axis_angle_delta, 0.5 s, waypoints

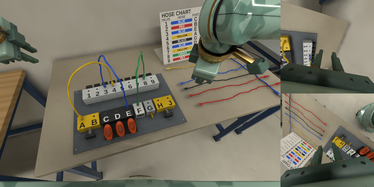R 399 -187 299, 31 -23 -92, -82 43 -38, 31. L 497 377 297, 50 -2 -86, 84 24 48, 29. Base. Head 0 53. Camera 116 0 582, 60 0 -80, 0 -100 0

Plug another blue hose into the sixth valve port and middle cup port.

right position: 0.0 0.0 0.0; rotation: -0.41 -0.59 -0.69 0.1
left position: 0.0 0.0 0.0; rotation: 0.06 0.67 -0.74 0.1
base: 1.4 -3.5 0.0
